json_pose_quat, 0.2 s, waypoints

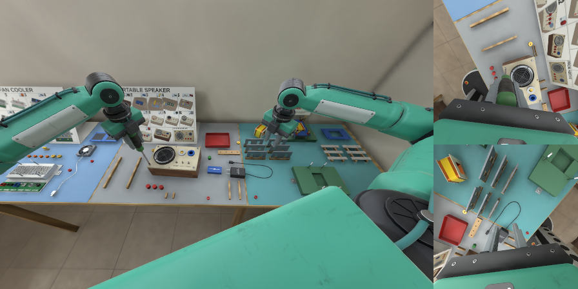R 424 -373 188, 0 0 -100, -94 -34 0, 30. L 567 129 222, 1 3 -100, 62 -79 -1, 29. Base. Head -20 49. Camera 128 -29 621, 62 -23 -75, -34 -94 0
{"right": {"position": [0.424, -0.373, 0.188], "rotation": [0.000, -0.818, 0.575, 0.003], "gripper": 0.030}, "left": {"position": [0.567, 0.129, 0.222], "rotation": [0.010, -0.945, -0.326, -0.011], "gripper": 0.029}, "base": [0.000, 0.000, 0.000], "head": [-0.351, 0.849]}

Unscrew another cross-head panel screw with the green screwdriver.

{"left": {"position": [0.565, 0.130, 0.220], "rotation": [0.010, -0.843, -0.538, -0.011], "gripper": 0.000}, "head": [-0.352, 0.849]}
